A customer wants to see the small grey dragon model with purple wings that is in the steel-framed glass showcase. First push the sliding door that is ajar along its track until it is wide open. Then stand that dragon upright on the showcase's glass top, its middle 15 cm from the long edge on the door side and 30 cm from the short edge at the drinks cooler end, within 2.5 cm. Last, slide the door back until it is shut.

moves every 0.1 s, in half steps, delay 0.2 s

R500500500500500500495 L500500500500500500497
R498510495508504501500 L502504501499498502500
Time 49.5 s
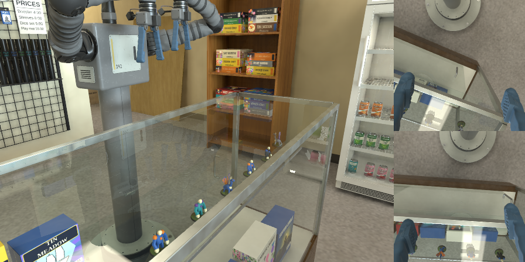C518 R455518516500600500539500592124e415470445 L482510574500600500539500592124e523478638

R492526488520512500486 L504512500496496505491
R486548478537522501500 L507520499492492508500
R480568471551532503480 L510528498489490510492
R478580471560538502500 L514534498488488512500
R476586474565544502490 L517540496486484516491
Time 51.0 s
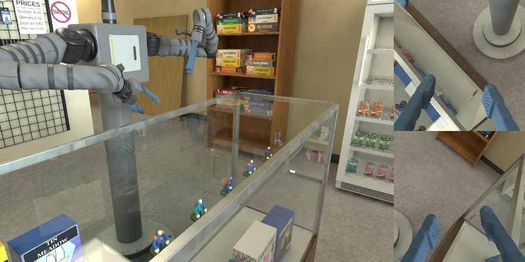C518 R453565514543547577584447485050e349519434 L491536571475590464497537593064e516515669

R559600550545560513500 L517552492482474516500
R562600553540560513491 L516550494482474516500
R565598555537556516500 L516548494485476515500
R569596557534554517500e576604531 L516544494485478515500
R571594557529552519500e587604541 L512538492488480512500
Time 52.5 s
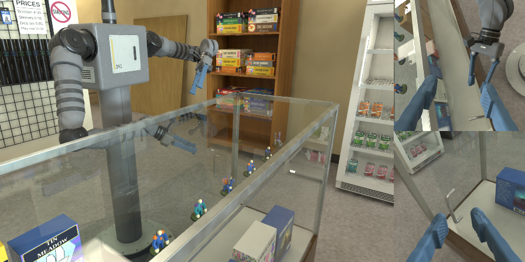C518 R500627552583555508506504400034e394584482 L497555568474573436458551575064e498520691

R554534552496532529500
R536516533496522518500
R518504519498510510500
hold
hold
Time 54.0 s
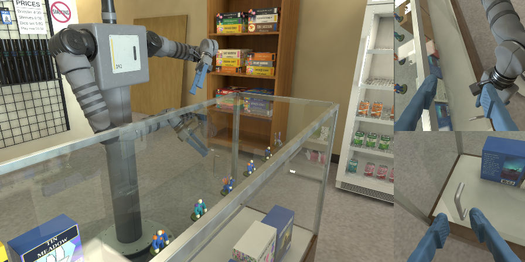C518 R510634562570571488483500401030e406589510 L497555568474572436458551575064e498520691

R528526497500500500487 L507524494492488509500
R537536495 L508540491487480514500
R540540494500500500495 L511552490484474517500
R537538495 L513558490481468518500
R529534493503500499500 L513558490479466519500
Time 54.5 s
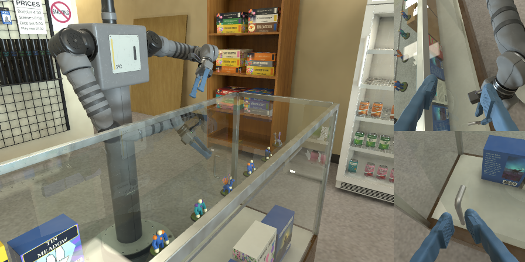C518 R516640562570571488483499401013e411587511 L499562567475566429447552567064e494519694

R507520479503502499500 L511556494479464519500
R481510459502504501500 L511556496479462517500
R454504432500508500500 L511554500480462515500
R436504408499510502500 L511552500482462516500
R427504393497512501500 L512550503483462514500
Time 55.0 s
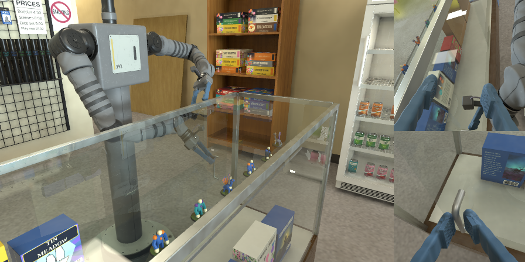C518 R516644556570571488481501402014e410587508 L501574565489550414424551540064e489517699

R424504390497512501500 L509546504483462514500
R423504387497512501500 L510544507483462514500e474538508
R423504387498512499500 L511542509484462512500e463552510
R423504387498514499500 L514542513484460512500e456558511
R423502387497516501500 L513540515484460512500
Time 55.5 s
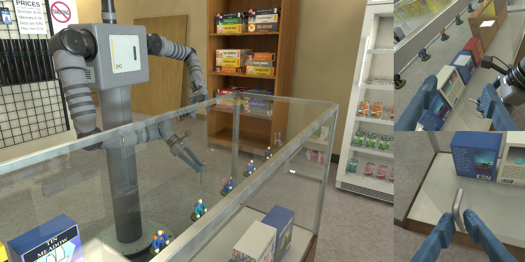C518 R499644533569571483474501403013e392588490 L503585566510537408411545509064e484524700

R423502387497516501500 L515538515484458511500
R423502387497516501500 L515536515484460511500
R424502386497516501500 L515536515486460511500
R424502386499518502500 L517534516486460511500
R424502386499518502500 L517532516486458511500
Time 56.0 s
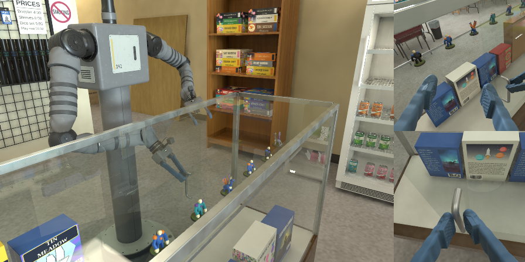C518 R482645510566571475464501407013e374583476 L507593569535528411410535475064e473538701

R422500385498520499500 L517532516486458511500
R424500386498520499500 L517530516486458511500
R424500386497520501500 L519530517486458511500
R423500387497522501500 L521528516487458510500
R421500387497522501500 L521528516489458510500
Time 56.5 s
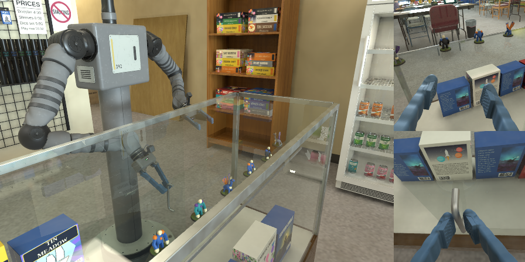C518 R465645486562571467452501412013e357573464 L511600573560523423420523444064e458553699

R421500387498522499500 L522526514489458510500
R421500387500522500500 L524526515488458512500
R422498389499522502500 L527526514488458512500
R422498389497522501500 L530524511488458512500
R425498393497520501500e466438468 L539522506489458510500
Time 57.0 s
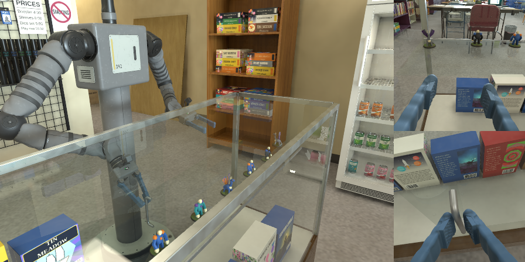C518 R447645462556571457439501421013e345561456 L516606576580523444441510420064e442568690

R429498399498518499500 L550520500489460510500
R442498418500516500500 L572514486492470508500
R457500439499512502500 L591508472496482505500
R476500465 L606502463
L609500461
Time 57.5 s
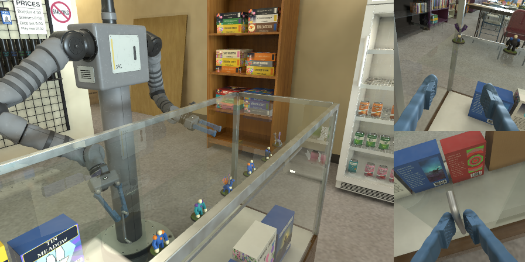C518 R434645444551571451430501429013e339550451 L527610576590525464463501407064e435579676

L607500460
L607500460
L607500460
L607500460
L606500462
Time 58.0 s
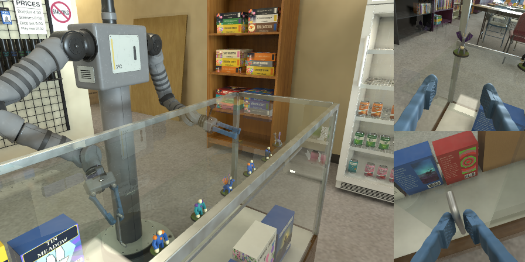C518 R432645441549571450428500430013e338548450 L555611565591525466465500406064e455586660

L599500463
L584500469
L561502476
L534502487
hold
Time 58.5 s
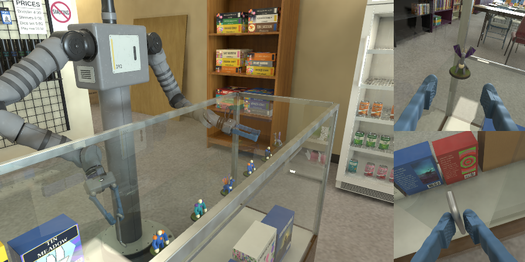C518 R432645441549571450428500430013e338548450 L575611558591525466465500406064e470585649

hold
hold
L522502490499500502500
L544504480
L562506473
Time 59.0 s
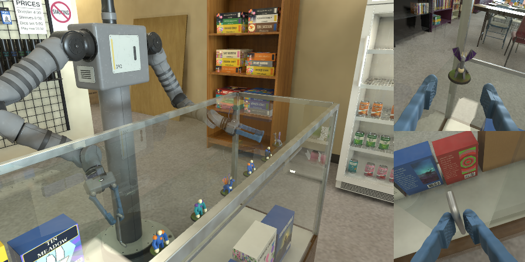C518 R432645441549571450428500430013e338548450 L577611557591525466465500406064e471585648

L568508471
L567508473
L561508475501500503492
L555508480
L545506483
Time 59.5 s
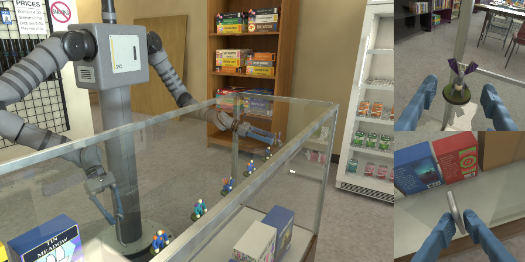C518 R432645441549571450428500430013e338548450 L593613551590526466465500406064e482582637

L528504491500500500500
L513500495
hold
L500498500500500500460
L500500500500500500460
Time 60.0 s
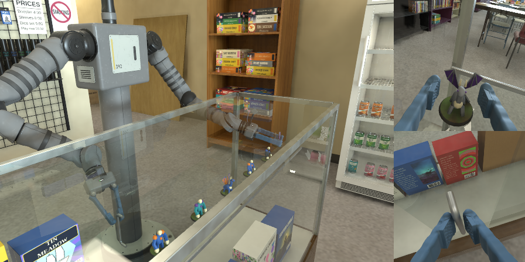C518 R432645441549571450428500430013e338548450 L599613548590526466465500406056e486580632

L500500500500500500460
hold
hold
hold
hold
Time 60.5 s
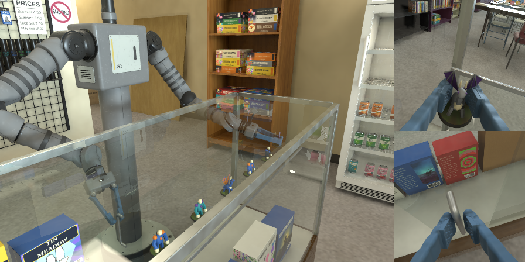C518 R432645441549571450428500430013e338548450 L599613548590526466465500406019e486580632

hold
L500498500
L495486502
L492474503
L495476502
hold
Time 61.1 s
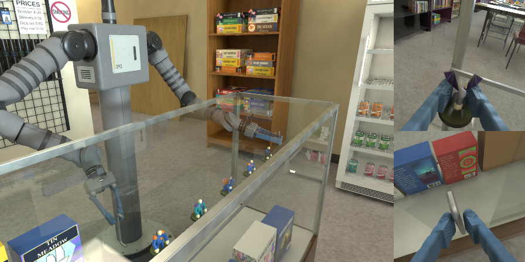C518 R432645441549571450428500430013e338548450 L598611549590526466465500406018e486580633

hold
hold
L476500509500502500500
L451500518500506500500
L418500532500510500500
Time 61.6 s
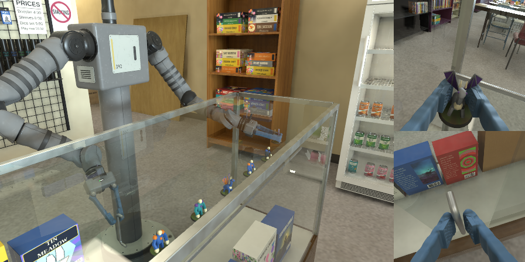C518 R432645441549571450428500430013e338548450 L598610549590526466465500406018e486580634

L398500538501514498500
L383500542501514498500
L379500543498516499500
L376498544498516499500
L376498544499516497500
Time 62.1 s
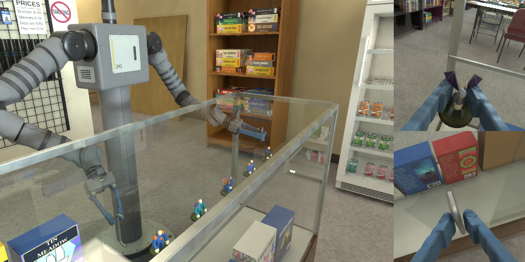C518 R432645441549571450428500430013e338548450 L577610556587526459457500410018e477581651

L375498541501518498500e429480591
L376496539501520498500
L373494536500522500500
L373492536498524499500
L373492536500524500500
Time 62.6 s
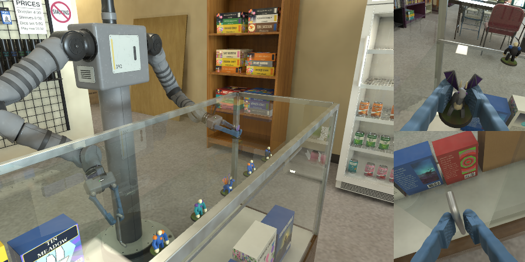C518 R432645441549571450428500430013e338548450 L546609567580527446444500417018e459575676

L374490532501524503500
L384476515505528504500
L398460492508536506500
L415450474508542508500
L427446463506546507500
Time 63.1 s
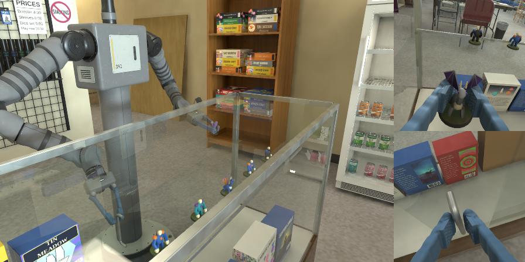C518 R432645441549571450428500430013e338548450 L519605572566530431428501431018e454562693

L435442458502546505500
L442438457500548504500
L449434458498548505500
L454430460496548505500
L459422464494546504500
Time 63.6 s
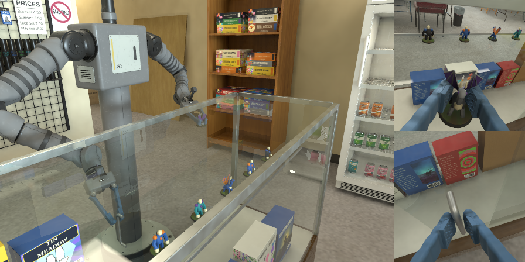C518 R432645441549571450428500430013e338548450 L504592563537534414408498460018e473544698

L463412466489546504500
L467398470485544504500
L475386472483540504500
L492378473482530501500
L516376470481520498500
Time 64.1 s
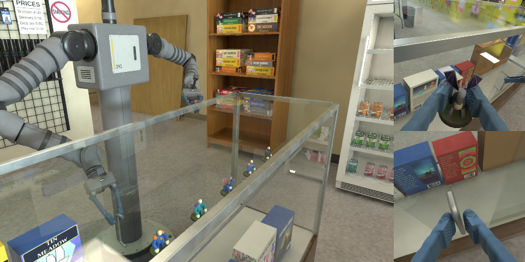C518 R432645441549571450428500430013e338548450 L495571556505527404400494493018e487527697

L547390464482502496500
L578410458485488495500
L603440454489472495500
L619468454496464494500
L625492450504460495500e550520446
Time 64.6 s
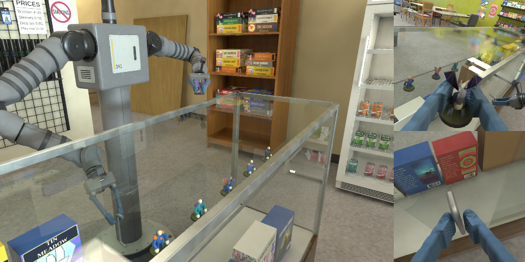C518 R432645441549571450428500430013e338548450 L507548548504516401400496495018e494522693

L623508445511462496500
L601520429516470498500
L578524412520480500500
L555524406515488500500
L536524413
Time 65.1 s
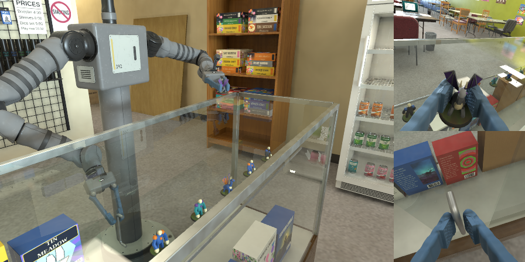C518 R432645441549571449428500430013e338548450 L532549533528522407404499471018e508526677

L522526435
L512528457502498501500
L507520479
hold
hold
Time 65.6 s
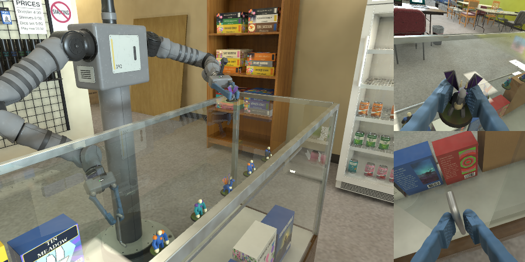C518 R432645441549571450428500430013e338548450 L537554519531526408405500468018e515530662

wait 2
L500506500
L500510500
L500514500
L500514500
L500514500
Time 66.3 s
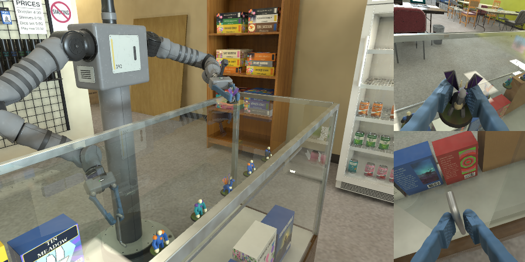C518 R432645441549571450428500430013e338548450 L537555519531526408405500468018e515531662

L500514500
L500514500
L500514500
L500500500
hold
